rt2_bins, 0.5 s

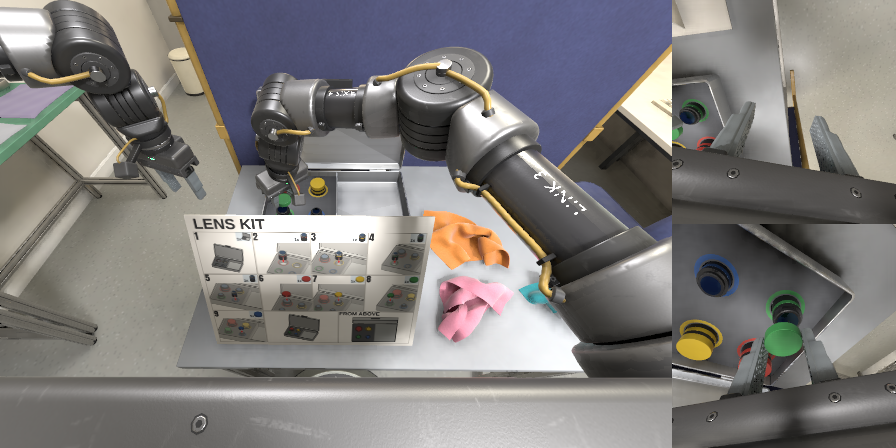R 563 139 106, 20 18 -96, -67 75 0, 37. L 522 338 181, 0 0 -100, 34 94 0, 60. Base. Head 0 54. Camera 123 1 602, 58 0 -81, 0 -100 0

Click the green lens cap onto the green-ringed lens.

0 128 132 119 128 128 128 192 128 128 128 128 128 128 116 128 128 128 128 128
